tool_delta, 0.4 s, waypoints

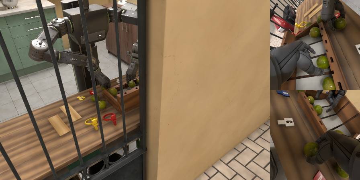R -224 812 1205, -11 98 18, 90 18 -40, 30, tips 13 10 104, 13 68 105, 5 38 52, -8 36 47, -18 35 43. L -45 760 1199, 8 99 12, 55 -14 82, 37, tips 12 -5 105, 13 -73 106, 5 -37 62, -8 -33 55, -18 -32 49. Base. Camera 841, -2 57 82, 100 3 0

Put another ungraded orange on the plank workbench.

R500500500500500500486t500501500i500499500m500500501r500500500l500500500 L500498515500500500501t500500500i500500500m500500499r500500500l500500500 B500500500
